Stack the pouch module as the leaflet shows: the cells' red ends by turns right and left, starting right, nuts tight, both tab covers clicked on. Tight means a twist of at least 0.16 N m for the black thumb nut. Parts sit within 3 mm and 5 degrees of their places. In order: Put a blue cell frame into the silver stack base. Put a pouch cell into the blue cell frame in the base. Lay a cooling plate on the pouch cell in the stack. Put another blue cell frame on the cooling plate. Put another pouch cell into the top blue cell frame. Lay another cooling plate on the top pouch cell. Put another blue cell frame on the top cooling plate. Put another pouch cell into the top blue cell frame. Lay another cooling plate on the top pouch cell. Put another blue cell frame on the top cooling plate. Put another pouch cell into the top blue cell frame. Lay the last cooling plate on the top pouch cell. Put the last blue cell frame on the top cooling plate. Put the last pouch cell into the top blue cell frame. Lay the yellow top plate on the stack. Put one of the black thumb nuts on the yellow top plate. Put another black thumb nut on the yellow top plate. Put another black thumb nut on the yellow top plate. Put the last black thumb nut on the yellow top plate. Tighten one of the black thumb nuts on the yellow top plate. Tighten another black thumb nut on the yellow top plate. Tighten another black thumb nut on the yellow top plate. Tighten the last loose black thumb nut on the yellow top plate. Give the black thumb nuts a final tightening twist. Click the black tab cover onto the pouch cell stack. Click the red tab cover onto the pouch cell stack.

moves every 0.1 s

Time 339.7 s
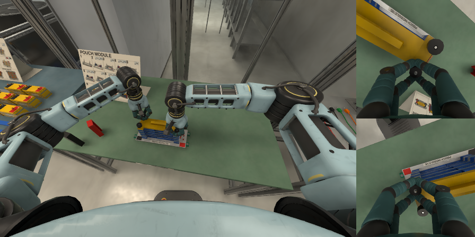C554 R499616318498600500411498546000t519494631i519505631m481505631r481494631e574556304 L456620342498600499406497465000t519504631i519493631m481494631r481505631e402571289 E500554

R502500498500558500500 L502498498500559500500
R502500498500571500500 L502498498500572500500
R502500498501576500500 L502499498501576500500
R501501498501577500500 L502499498501578500500
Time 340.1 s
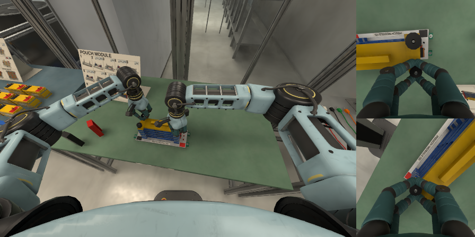C554 R497616318499600501463498593000t519494631i519505631m481505631r481494631e574557304 L455620342498600500406498534000t519504630i519493631m481494631r481505631e401569289 E500554

R501501498501577500500 L502499498500579500500
R501500498500578501500r500516491 L502499498500579500500
R501500498500578501500 L502499498500579500500
R501500499500578500500 L501499498500579500500
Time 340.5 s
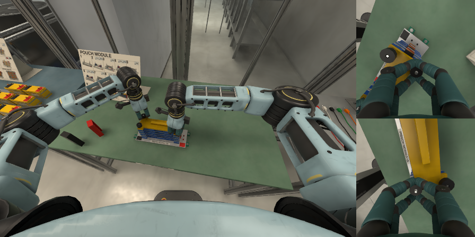C554 R496616320500600502547498588000t519494631i519505631m481505631r481495631e574559304 L455620343499600502467498594000t519502630i519495630m481494631r481505631e401567290 E500554

R501500499500577500500e499512498 L501498499500579500500t499491496
R502499500500577500500 L501499500501578500500r500482490
R502499499501578500500 L502498500501578500500
R502499499501578500500 L502498500501578500500
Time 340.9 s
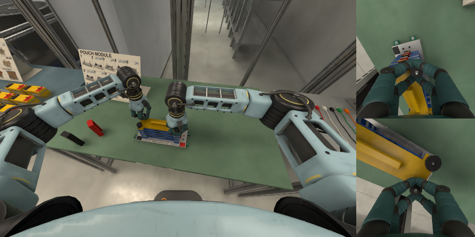C554 R497616323502600501598498520000t519494631i519505631m481505631r481495631e574563303 L455620344501600502552498585000t519502630i519494630m481494631r481505631e401565290 E500554

R501500499500578500500 L503498499500579500500
R501499499500578500500 L503498499500579500500i500516492
R502500499500578500500 L503498499500579500500
R502500498500578500500 L503498498500579500500
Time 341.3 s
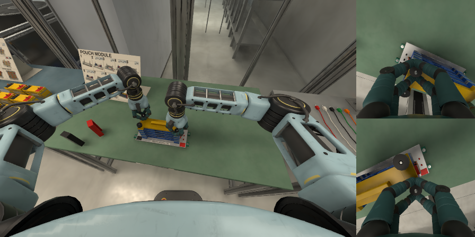C554 R500616324502600499578498437000t519494631i519505631m481505631r481495631e574565302 L457620344502600500599498514000t519501630i519493631m481494631r481505631e401563291 E500554

R502500498500577500500 L503498498500578500500
R502500499500577500500 L502499498500578499500i500518491
R501500499500577500500 L502499498500578499500e500492502
R501500499500578500500 L501499498500579500500
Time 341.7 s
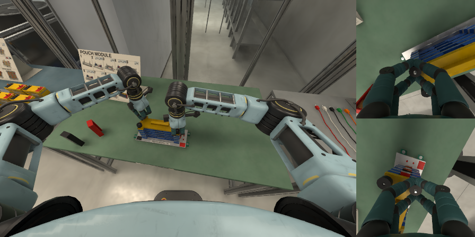C554 R502616323501600498502498400000t519494631i519505631m481505631r481495631e574569302 L458620344502600498574497432000t519502630i519491632m481494631r481505631e400562291 E500554

R501499499500578500500 L501499498500579500500
R501499498500578500500 L501499498500579500500
R501499498500578500500 L501499498500578500500
R501499498500578500500 L501499498500578500500
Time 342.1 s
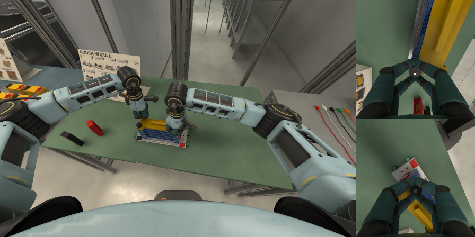C554 R502616320499600498424498435000t519494631i519505631m481505631r481495631e573573300 L457620342500600497494497400000t519502630i519491632m481494631r481505631e400560291 E500554

R501499498500564500500t500509495i500485492m500485492r500514492 L502499498500565500500t500493496i500517491m500514492r500484491
R502500498500541500500t500501498i500496497m500495496r500503497 L502499498500542500500t500502499i500507496m500504497r500495496
Rt500493500i500507500m500505499r500493501 Lt500510501i500497499m500494500r500507500
Rt500491501i500510501m500509500r500490502 Lt500512502i500493500m500491501r500510501
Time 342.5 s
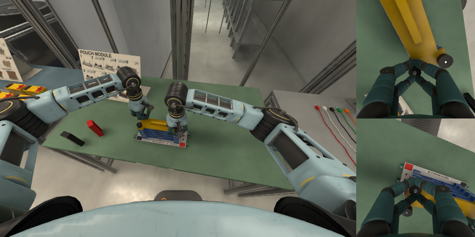C554 R501616318498600499401498485000t519493630i519505630m481506630r481496629e572576299 L457620342499600498441497419000t519505629i519494630m481494630r481505630e400559291 E500554

R501500498m500508501 Lr500509501
Ri500506501m500506501r500492502 Lm500493501r500507501
Rr500496500
Rr500499500 L501500499m500499500r500501500
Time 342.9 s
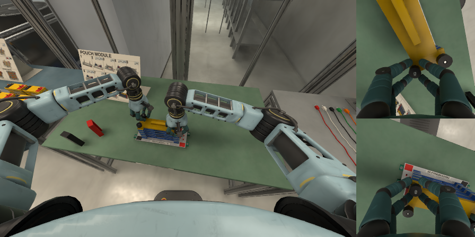C554 R501616318498600499401498487012t519486631i519514631m481514631r481486631e572576300 L457620342499600498440497420011t519514631i519486631m481485631r481514631e399559292 E500554

hold
hold
hold
hold
R501499499500476500500 L501499499500475500500
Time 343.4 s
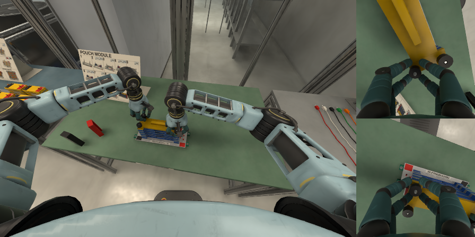C554 R501616318498600499401498487012t519486631i519514631m481514631r481486631e572576300 L457620342499600498440497420011t519514631i519486631m481485631r481514631e400559291 E500554

R501499499500452500500 L500499499500451500500
R501500499500433500500 L500499499500432500500
R501500499500426500500 L500499500500425500500
R501500499500423500500 L500499500500423500500
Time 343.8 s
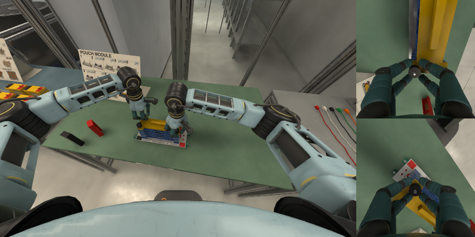C554 R502616320499600498427498431012t519486631i519514631m481514631r481486631e572573301 L458620342501600497498497400011t519514631i519486631m481486631r481514631e400560291 E500554

R501499499500422500500 L500499499500422500500
R501500499500422500500 L500500498500422500500
R501499500500423500500 L501500498500422501500
R501499500500423500500 L501500499500422501500
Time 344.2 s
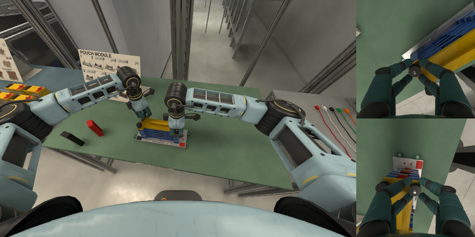C554 R501616323501600498506498400012t519486631i519514631m481514631r481486631e573568302 L457620344503600498576497435011t519514631i519486631m481486631r481514631e400562291 E500554

R501499499500423500500 L501500499500422501500
R501499499500422500500 L501500499500422500500e501503500
R501500499500422500500 L501499498501422500500
R501499499500422500500 L501499498501422500500
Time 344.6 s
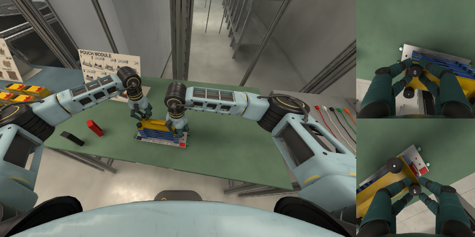C554 R499616324503600499581497441012t519486631i519514631m481514631r481486631e573565303 L456620344503600500598497517011t519514631i519486631m481486631r481514631e400563291 E500554

R500499499500423501500 L501499499500422500500
R501499498500423500500 L501499499500422500500
R501499499500423500500 L501499499500422500500
R501500499500422500500 L500499499500422501500
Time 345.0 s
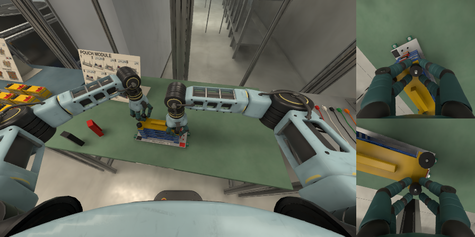C554 R497616323503600502597497524012t519486631i519514631m481514631r481486631e573562304 L455620344501600503549497587011t519514631i519486631m481486631r481514631e400565290 E500554

R501500499500422500500 L501499499500422500500
R501500499500422500500 L501499499500422500500
R501499498500423500500 L501499500500422500500
R501499499500423500500 L501500499500422500500
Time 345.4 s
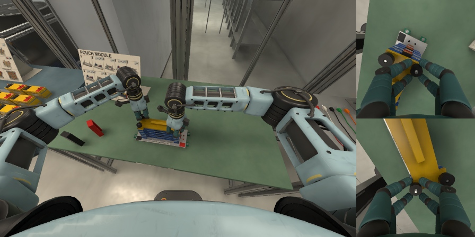C554 R496616320501600503543497590012t519486631i519514631m481514631r481486631e574559304 L455620343499600503464497593011t519514631i519486631m481486631r481514631e401567290 E500554

R500499499499423500500 L501500499500422500500e503504501
R500500499499422500500 L501500499500422500500
R500499499499422500500t500505500i500495500m500495500r500505500 L501499499500422500500t500494500i500505500m500505500r500495500
R501499499500422500500 L501498499500422500500
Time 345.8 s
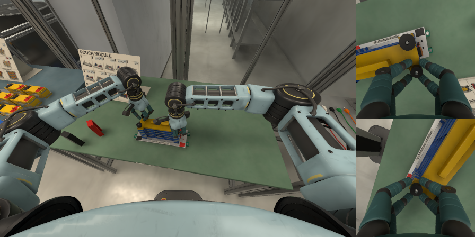C554 R497616318498600502458498591011t519487631i519513631m481514631r481487631e573557304 L456620342497600501405497531010t519513631i519487631m481486631r481513631e401569290 E500554

R501500499500426500500t500505500i500495500m500495500r500505500 L500498499500426500500t500494500i500505500m500505500r500495500
R501500499500447500500t500505500i500495500m500495500r500505500 L500499498500447500500t500494500i500505500m500505500r500495500
R501500499500470500500t500505500i500495500m500495500r500505500 L500499498500470500500i500505500m500505500r500495500
R501499498t500503500i500499500m500497500r500502500 Lm500505500r500496500
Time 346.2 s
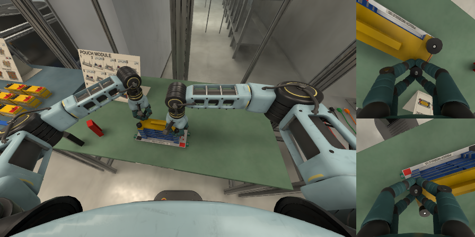C554 R499616318498600500411498546000t519493631i519508632m481508631r481493631e574556304 L456620342497600499406497466000t519506632i519492632m481492631r481507631e402570289 E500554

Rt500505498i500492497m500493497r500508497 Lt500496497i500506497m500506497r500495497
Rt500509495i500485493m500486493r500514493 Lt500492495i500512494m500512494r500489494
Rt500507497i500488495m500489495r500511495 Lt500488494i500517491m500517491r500484491
R501499498500514500500t499508497i500487494m500487494r500512494 L501499498500514500500t500488494i500518491m500518491r500483491
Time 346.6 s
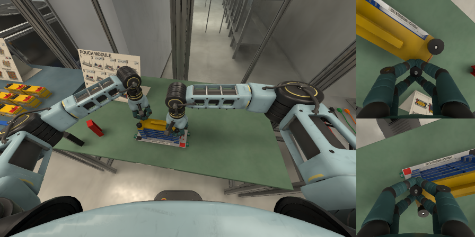C555 R500616318498600500410498543000t519496630i519505631m481505630r481496630e574556304 L456620341498600499407497463000t519503630i519494631m481495630r481504630e402570289 E500554

R501499498500537500500t499505498i500491496m500491496r500508496 L501500498500537500500t500491496i500515493m500514493r500487494
R500499499500558500500t500504498i500492497m500493497r500507497 L501500498500559500500t500492497i500513494m500512495r500488495
R500499499500571500500t500506497i500490495m500490495r500509496 L501500498500572500500t500491496i500515492m500514493r500486493
R500499499500575500500i500488494m500488494r500511495 L501500497500577500500t500489495i500518491m500516492r500484492
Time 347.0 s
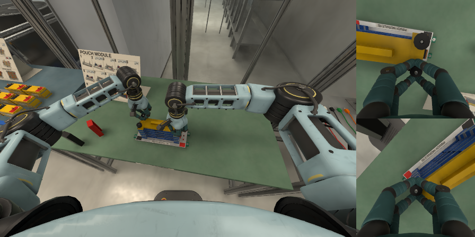C554 R498616318498600501443498582000t519494631i519506631m481506631r481495631e573557304 L456620342497600500401497514000t519504631i519493631m481494631r481505631e401569290 E500554

R500499499501577500500t500509496i500487493m500487493r500513494 L501500498500579500500m500517491r500483491
R501500499501577500500i500485493m500485493r500514493 L500500498500579500500t499488494
R501500499501578500500t500511495i500484492m500483492r500515492 L500499499500579500500
R501500499501578500500i500483491m500483491r500516491 L500499499500578500500t499490495m500513493r500485492
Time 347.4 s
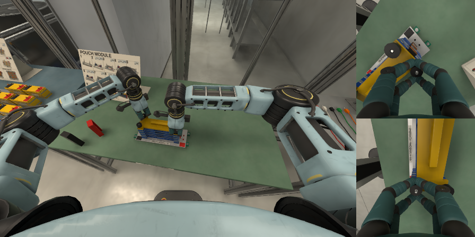C554 R496616320500600502526498596000t519494631i519505631m481506631r481495631e573559304 L455620343499600502448498586000t519503631i519493632m481497630r481504631e401567290 E500554

R502500499500578500500 L501499499500578500500
R502500499500578500500 L501499499500578500500
R503499499500578500500 L502499499500578500500
R503499498501578500500e501513497 L502500499500578500500
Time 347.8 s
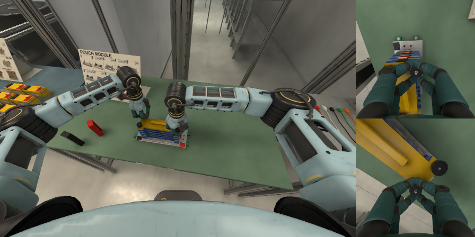C554 R497616323502600501591498541000t519496630i519503630m481505630r481497630e574561304 L455620344501600502533498594000t519502630i519494631m481497630r481506631e401565290 E500554

R502499497501578500500 L502500499501578500500t500492496i500516492m500512494r500484492
R501499498501578500500 L502500499501579500500r500483491
R502499498500578500500t499511494 L502499499500579500500i500517491r500483491
R501500498500577500500r500514493 L502499499500579500500i500516492m500511494r500485492
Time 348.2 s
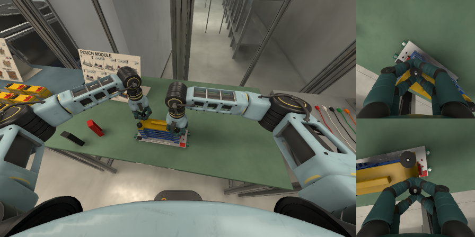C554 R499616324503600500590498456000t519495631i519502630m481506631r481497629e574565303 L456620345502600501594498534000t519502630i519493632m481497630r481505631e401564291 E500554

R500500498500577500500 L502499498500578500500
R500500499500577500500 L501499498500578499500t499494497
R501500500500578500500 L501499498500578500500i500517491m500512494
R501500500500578500500 L501499498500579500500
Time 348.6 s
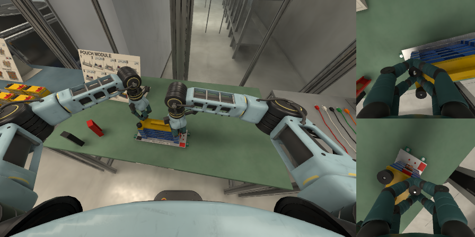C554 R501616323501600498524498403000t519493631i519502630m481508632r481499629e573568302 L457620344502600499586497449000t519501629i519491632m481497630r481507632e400562291 E500554

R501500499500578500500m500481490 L501499499500579500500i500519490r500483491
R501500500500578500500 L501500499500578500500m500513493
R502500500500578500500 L501499499500578500500t500494497r500482491
R501500499500578500500 L501499499500578500500
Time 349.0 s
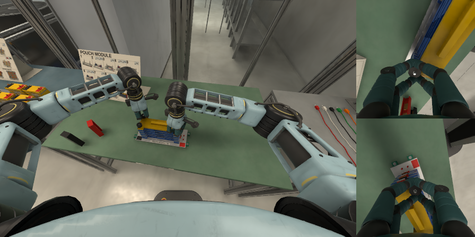C554 R502616321499600498441498420000t518494631i519502629m481507631r481500629e573572301 L458620343501600498516498401000t519500629i519493632m481497630r481506631e400561291 E500554

R501500498500578500500r500511494 L501500499500578500500t500492496i500519490m500513493r500482491
R501501499500565500500t500510496i500489494m500483492r500508495 L501501499500565500500t500494497i500517491m500511494r500485492
R501500499500541500500t500503498i500498498m500492495r500499499 L502500500500542500500t500501500i500507496m500501499r500494496
R502500499500520500500t500494500i500508501m500503499r500489502 Lt500510502i500497499m500490502r500504499
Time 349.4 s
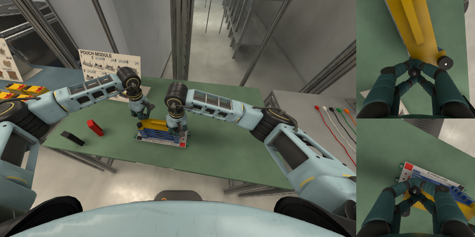C554 R501616319498600499402498481000t518494631i519503630m481509632r481501628e572576300 L457620342499600498444498417000t519502629i519493632m481499628r481507632e400560291 E500554

Rt500492500i500511501m500505499r500485503 Lt500512501i500493499m500487502r500507499
Rr500485504 L502499499t499510501i500493500m500489502
Rt500494501i500506501r500483505 Lm500492501
Rt500497501 Lm500497500
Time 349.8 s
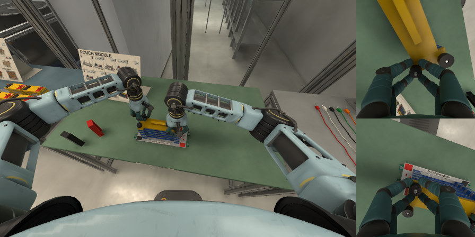C554 R501617318498600499401498488011t518487631i519513631m481513631r481488630e572576299 L457620342499600498439497421010t518513631i519487631m481487631r481513631e400560291 E500554

Rt500499500r500496501 Lm500499500
Rr500501500
hold
hold
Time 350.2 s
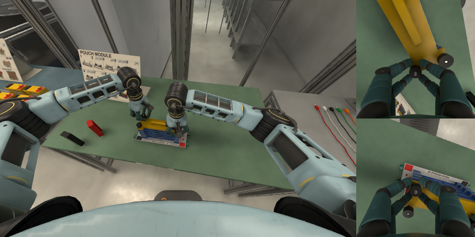C554 R501617318498600499401498487012t518486631i519514631m481514631r481485631e572576299 L457620342499600498439497421011t518514631i519486631m481486631r481514631e400560291 E500554

hold
R501490499500491500500t500499500i500501500m500501500r500499500 L501490499500492500500t500501500i500499500m500499500r500501500e501494502
R501481499500481500500r500499500 L501481499500481500500
R501478501500463500500i500501500m500501500 L501478497500463500500
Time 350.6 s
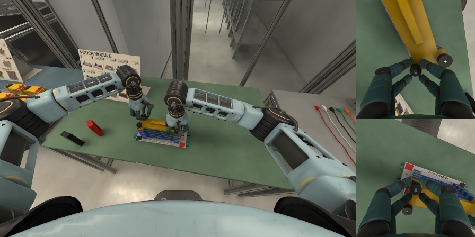C554 R501614319498600498402498479013t518485631i519514631m481514631r481485631e572575300 L457618342499600498446498416013t518515631i519486631m481485631r481515631e400559292 E500554

R501482503500448500500m500501500 L500481495500448500500
R502488505500438500500 L500487494500437500500
R502493506500433500500 L499492494500432500500
R502496506500431500500 L500496493500431500500
